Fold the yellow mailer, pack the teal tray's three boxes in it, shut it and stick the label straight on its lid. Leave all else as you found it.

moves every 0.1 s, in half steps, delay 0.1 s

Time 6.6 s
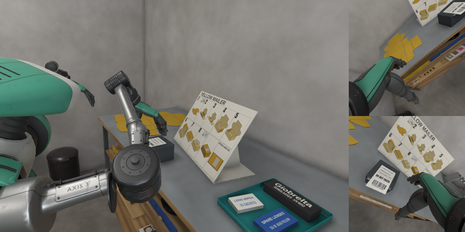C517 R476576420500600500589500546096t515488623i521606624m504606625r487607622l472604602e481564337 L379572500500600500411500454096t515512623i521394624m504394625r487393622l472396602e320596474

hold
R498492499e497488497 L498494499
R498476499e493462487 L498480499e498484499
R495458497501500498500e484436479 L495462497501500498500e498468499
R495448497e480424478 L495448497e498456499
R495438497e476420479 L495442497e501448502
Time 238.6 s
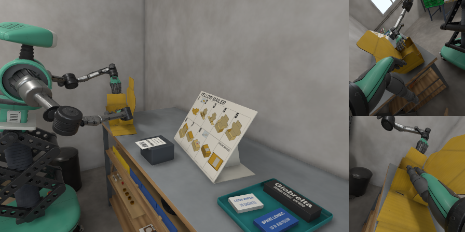C517 R415613544471587540476453585030t556603574i527643596m505653602r482645598l460623584e395571435 L386581626503600491463510592096t515512623i521395624m504390625r488393621l473398603e307559624

L515494461
Rt500499502l500499502 L515496463
Rt501499502 L513498470
L506498484l499498499
Rt499500501l500497503 L503500495
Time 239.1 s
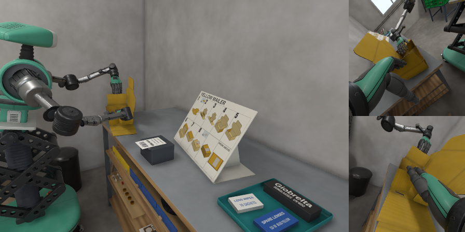C517 R415612544471587540476453585030t555603575i527643596m505653602r482645598l460624585e395571435 L391579615503600491463510592096t515512623i521395624m504394625r488393621l473398603e309561622

Rt499500501l500496504
hold
Rt499500501l499500499
Rl499501498 Lm500499501
Rt500499501l499502497 L501500498
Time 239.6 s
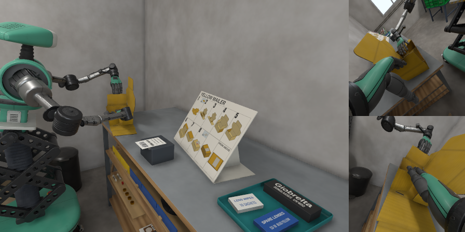C517 R415613544472587540476453585029t554604575i527643596m505653602r482645598l461621588e395571435 L391579614503600491463510592096t515512623i521395624m504394625r488393621l472396602e309561622

Rt501499501 L503500489
Rl499501499 L507502480
Rt502499501l499501499 L510502477500502500500
L511502479m501500499
R498510499t501499501l499500501 L511500479
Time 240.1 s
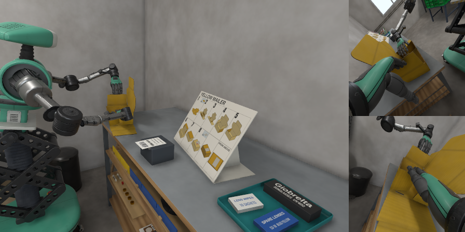C517 R415613544471587540476453585029t554604575i527643596m505653602r482645598l460624584e395571435 L392579611503600491463510592096t515512623i521395624m504394626r488393621l472396602e310562621

Rt501499501 L509502479498502501500
Rl500498503 L507504480m500498499
R500510500l500499502 L508508481
L508508481
Rt502499500l500499501 L508508481i500498499
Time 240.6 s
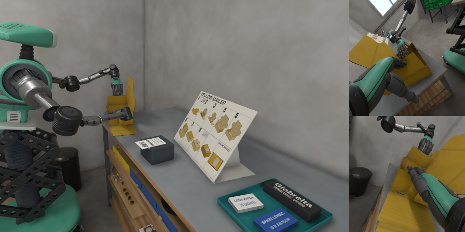C517 R415613544472587540476453585029t554604574i527643596m505653602r482645598l460624584e395571435 L394580607503599490464511593096t515512623i521396625m505394625r488393621l472396602e312563620

Rl500498502 L508508481m499498500
R499510498l500498502 L508510481i500497499
L508514483502500499500e500502500
Rt501499501 L507516486m500497500
L505516488502500501500m500496500
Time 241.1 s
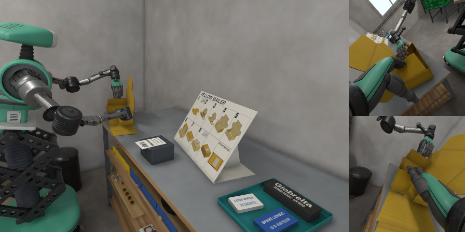C517 R415612544472587540475453585030t555604574i527643596m505653602r482645598l461621587e395571435 L396582602503599490464511593096t515512623i521394624m504395625r488393621l472396602e312564619

Rt500499501l498501498 L505516488i500501501
R500510500 L505516488
Rt499500501l498501497 L504512491
Rt500500501l499501496 L503508495m500497499
Rl499502495
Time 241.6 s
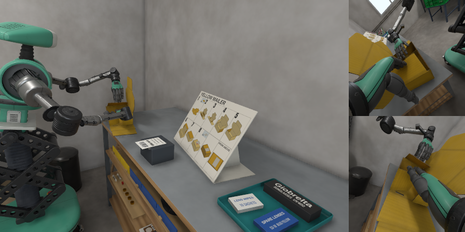C517 R415612544472587540475453585030t554604574i527643596m505653602r482645598l460621588e395571435 L397586599503600491464509593096t515512623i521395625m504394626r488393621l472396602e312566619

Rt497500501l499502495
Rt496500502l499503495
Rl499501498 Lm500499500
Rt499499502
R499508498t500499501l500499501
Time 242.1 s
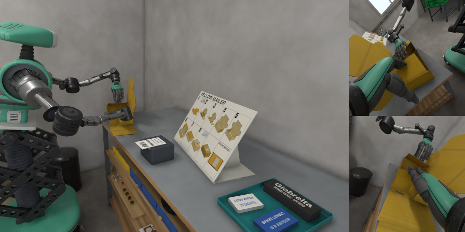C517 R415613544471587540476453585028t551605574i527643596m505653602r482645598l459624581e395571435 L397586598503600491464509593096t515512623i521396625m504392625r488393621l472396602e312566618

Rl501500502 Lm500500501
hold
R498510501l501499502
R498510501l500498503 L502504499m500501500
L503510497502500501500
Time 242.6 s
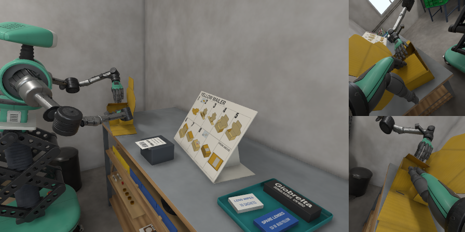C517 R415613544471587540476453585028t550605574i527643596m505653602r482645598l460625582e395571435 L397586599503600491464509593096t515512623i521396625m504392626r488393621l472396602e312566618

L503516495
Rl500498502 L502518493502500501500
Rl500499502 L504518493m500502500
Rl499500501 L505518495502500501500
Rl499499501 L503518497
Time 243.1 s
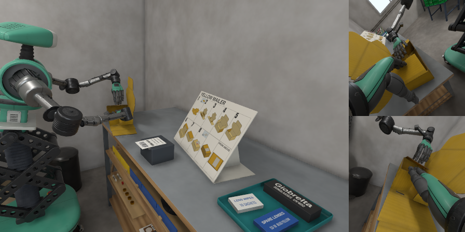C517 R415613544471587540476453585028t550605574i527643596m505653602r482645598l460623584e395572435 L397590597502600492464508593096t515512623i521396625m504393625r488393621l472396602e312567618

L501518498504500501500
Rl500498502 L502520499
Rl500499502 L500518500504500501500
Rl500498503 L500518500
Rl499498502 L502518499502500501500
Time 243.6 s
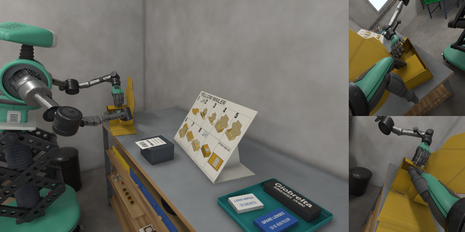C517 R415613544471587540476453585028t550605574i527643596m505653602r482645598l460623585e395571435 L398594597502600495464505593096t515512623i521396625m504393625r488393621l472396602e312568617

Rl499499501 L502520501503500503500m500502501
Rl499499500 L501518502505500503500
L499518504m500501500
L498518507504500501500
R500508500l500499501 L498518509
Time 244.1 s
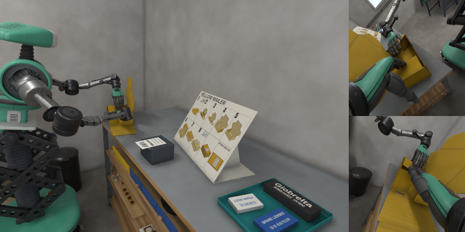C517 R415613544472587540476453585028t550605574i527643596m505653602r482645598l460622586e395571435 L397598597500600497464503593096t515512623i521396625m504394625r488393621l472396602e312570617

Rt501499502l500499502 L498518509502500501500
R500510500 L498516507502500501500
Rl500499501 L499510504
Rl499500500
Rl499501499
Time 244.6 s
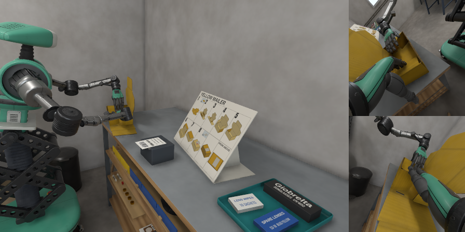C517 R415613544472587540476453585028t551605574i527643596m505653602r482645598l460621587e395571435 L397602599500600499464501593096t515512623i521395624m504394625r488393621l472396602e311570617

Li501498499m501500501
hold
L502502499
hold
Li500497499m500501500
Rl500499501 Lt500496501i500499500r500505500l500503502
L501506498i500501500m499500500r500506500
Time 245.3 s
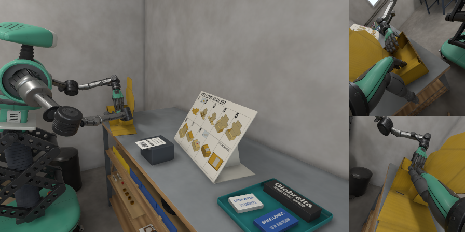C517 R415613544471587540476453585028t551605574i527643596m505653602r482645598l460623585e395572435 L397602599500600499464501593096t515512623i521395625m505393626r488393621l472396602e311570617

L503510497t500496501i500501500r500506500l500504502
L503512497t500494501r500506500l500504502
L503512497t500494500i500499500r499500500
L503512497502502501500l500501500
L503512497t500497500r500498501l500501500
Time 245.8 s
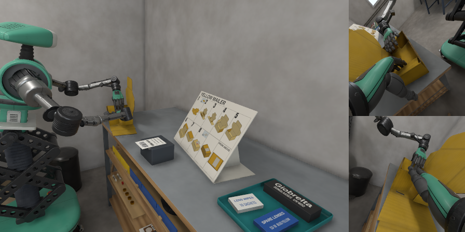C517 R415613544471587540476453585028t550605574i527643596m505653602r482645598l460623585e395572435 L397604598500600499464501593095t515504625i521395624m504393626r488400621l472401605e311571616

L505512495t500495500l500499500
Rl500499501 L505514495500500500500t500495500l500504502
L503514495l501509504
Rt500499501 L501512498500502500500t500495500r499500500l500501500
Lt500493500r499500500l500501501
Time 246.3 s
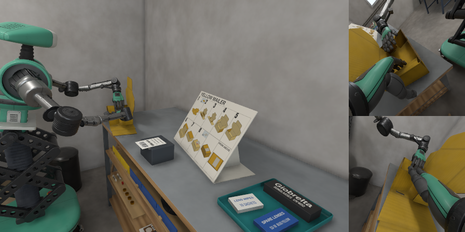C517 R415613544471587540476453585028t551605574i527643596m505653602r482645598l460623585e395572435 L398607596500600500465500594088t515497624i521394624m504393626r488398622l472406607e312572615

Lt500492500l500505501
Lt500490500
Lt500490500r501500500
Lt500491500
Lt500492500
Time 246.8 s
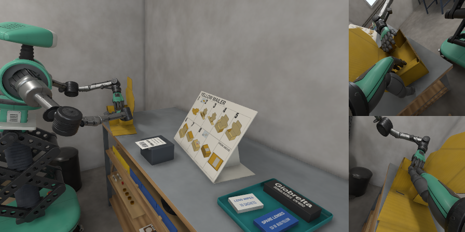C517 R415613544471587540476453585028t550605574i527643596m505653602r482645598l460623585e395572435 L398607596500600500466500594076t515485625i521394624m504393626r487397622l472411609e312572615

Lt500494500
Lt499495500
hold
Lt500498500
Lt500498500
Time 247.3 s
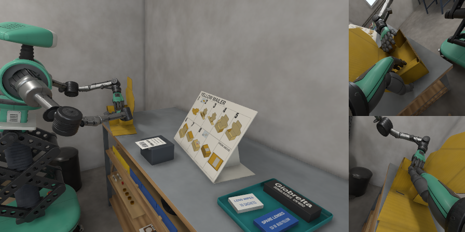C517 R415613544471587540476453585028t550605574i527643596m505653602r482645598l460623585e395572435 L398607596500600500466500594067t515475625i521394624m504393626r488397622l472411609e312572615

Rl499500500
hold
Lt500499500
hold
Lt500499500
hold
Rl499499501
Lt500501499i500502501m500502500l500489496
Rl500499501 Lt500497498i500504501m500503500r500501500
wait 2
Rl500499501 Lt500498500i500503501m500502500r500501500l500499499
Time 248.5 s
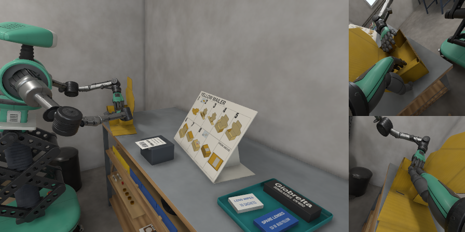C517 R415613544471587540476453585028t550605574i527643596m505653602r482645598l460623585e395572435 L398607596500600500466500594061t515471623i521396625m504394625r488398621l472401605e312572615

Ll500499499
Rl500499502 Li500504501m500503500r500501500l500497499
Lt500499500i500504501r500501500l500501501
Rl499500501 Lt500499500r500501500l500497499
Lt500498500i500503501m500502500r500501500
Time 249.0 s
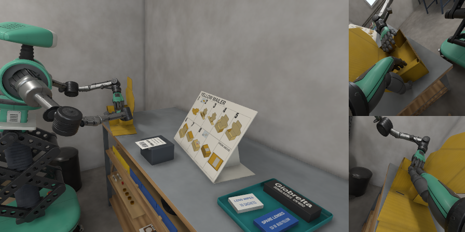C517 R415613544471587540476453585028t550605574i527643596m505653602r482645598l460623585e395571435 L398607596500600500466500594057t515469623i521398625m504397625r488399621l472398604e312572615

R499510498t501500501l500498502 Lr500501500l499500500
Rl500496504 Lr500501500l500501500
Rl499499500 Li500503501r500502500
R498510501 Ll500501501
Rt501499500 Ll499501501
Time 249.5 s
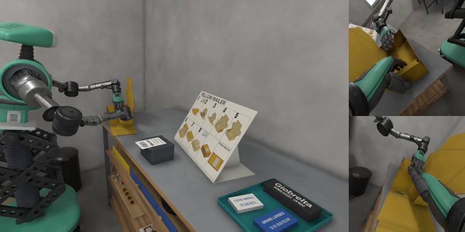C517 R415613544472587540475453585028t551605575i527643596m505653602r482645598l460620589e395571435 L398607596500600500466500594055t515468623i521398625m504398625r488401621l473402605e312572615

Rl499503497 Lr500502500
Rt502499500 Ll499500500
Rl500502497
Rt501500500l500499500 Ll500499500
Rl500500499
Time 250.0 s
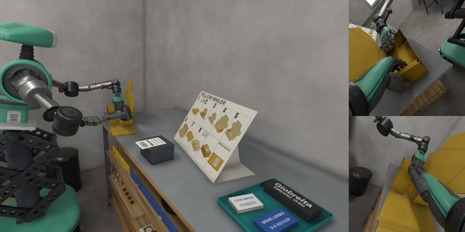C517 R415613544472587540476453585029t552605574i527643596m505653602r482645598l460623585e395571435 L398607596500600500466500594054t516468623i521399626m504398625r488402621l472403606e312572615

R500508500
R500508500t500499501 Ll500499499
R500508500l500501499 Ll500498499
Ll500497499
R500510500t500499502l500499501 Ll500500501
Rl500498503 Ll500498499
Ll500499500
